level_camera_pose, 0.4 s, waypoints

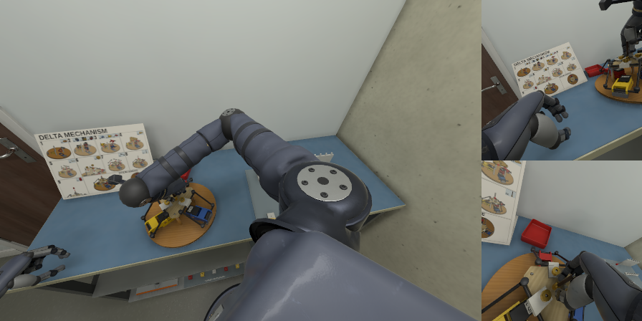R -254 530 332, -9 99 4, 32 -1 95, 5, tips 10 32 124, 16 60 125, 7 45 63, -10 43 56, -22 42 51. L -543 562 119, 27 88 38, 19 34 -92, 16, tips 15 -31 124, 24 -62 125, 6 -63 125, -10 -40 66, -21 -39 59. Base. Head -55 46. Camera 662, 0 72 70, 100 0 0
R436632333491599504532499595005t500500500i500500500m500500500r500500500l500500500 L364640280527588538519534408016t500500500i500500500m500500500r500500500l500500500 B500500500 E500500

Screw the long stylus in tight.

R437632333492600495447500585008t503498501i500502500m500499509r500498508l501497507 L364640280526588539519534408017t500501501i500499500m501499500l501501499
